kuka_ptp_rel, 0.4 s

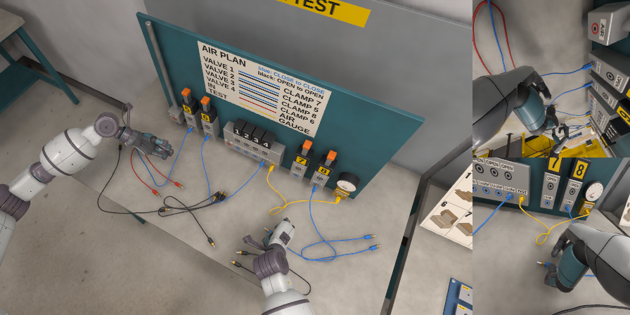R joints 89 65 -71 111 41 -56 81, 765 -303 814, 12 28 -95, 95 -32 3, 8, tips 24 38 133, 26 79 136, 9 54 93. L joints 81 47 -43 87 103 -70 125, 834 181 930, 21 -98 -3, 0 -3 100, 9, tips 24 -37 133, 26 -79 135, 9 -54 93. Torso joints 378. Base. Camera 468 -347 1949, 40 25 -88, 49 -87 -3

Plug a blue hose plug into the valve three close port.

R: PTP_REL {A1 -1.25, A2 -0.48, A3 -0.12, A4 -0.67, A5 -1.36, A6 0.86, A7 0.55}
R: GRIP(8.1)
L: PTP_REL {A1 0.01, A2 -0.05, A3 -0.01, A4 -0.14, A5 0.02, A6 -0.03, A7 -0.08}
L: GRIP(9.1)
